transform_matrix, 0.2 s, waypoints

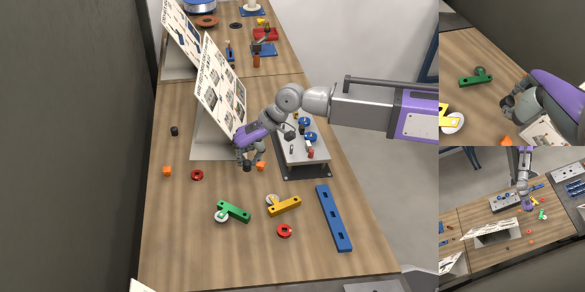R 647 -338 111, 0 0 -100, 99 -14 0, 5, tips 16 29 121, 15 66 123, 7 33 70, -8 29 64, -17 31 57. Base. Camera 843 373 834, -12 -74 -67, -98 21 -5
matrix: 0.138 0.990 -0.002 0.647 0.990 -0.138 -0.002 -0.338 -0.002 -0.002 -1.000 0.111; gripper: 0.005; thumb: 0.016 0.029 0.121; index: 0.015 0.066 0.123; middle: 0.007 0.033 0.070; ring: -0.008 0.029 0.064; little: -0.017 0.031 0.057
base: 0.000 0.000 0.000

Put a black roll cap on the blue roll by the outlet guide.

matrix: 0.137 0.991 -0.003 0.635 0.991 -0.137 0.000 -0.346 -0.001 -0.003 -1.000 0.131; gripper: 0.000; thumb: 0.017 0.038 0.119; index: 0.016 0.056 0.121; ring: -0.008 0.028 0.064; little: -0.016 0.030 0.058
base: 0.000 0.001 0.000
